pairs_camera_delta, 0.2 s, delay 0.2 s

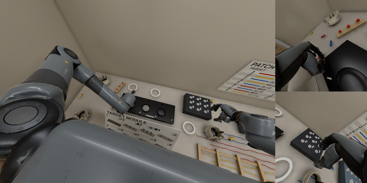R 499 148 593, -1 54 84, 27 -81 52, 52, tips 17 12 124, 27 81 124, 6 81 125, -13 40 67. L -148 110 754, 0 54 84, 93 30 -19, 15, tips 16 -24 124, 25 -65 124, 6 -45 64, -14 -43 56. Base. Head 17 57. Camera 756, 0 -54 -84

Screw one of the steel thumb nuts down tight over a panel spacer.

R: position x=+0 y=+0 z=+0 grip=-1 thumb thumb_x=+0 thumb_y=+0 thumb_z=+0 index index_x=+0 index_y=+0 index_z=+0 middle middle_x=+0 middle_y=+0 middle_z=+0 ring ring_x=+0 ring_y=+0 ring_z=+0 | L: position x=+0 y=+0 z=+0 rotation rx=-0.1 ry=+0.0 rz=-0.1 grip=+4 thumb thumb_x=+0 thumb_y=+3 thumb_z=+0 index index_x=+0 index_y=-2 index_z=+0 middle middle_x=+0 middle_y=+0 middle_z=+0 ring ring_x=+0 ring_y=+0 ring_z=+0 | base forward=+0 left=+0 turn_left=+0.0
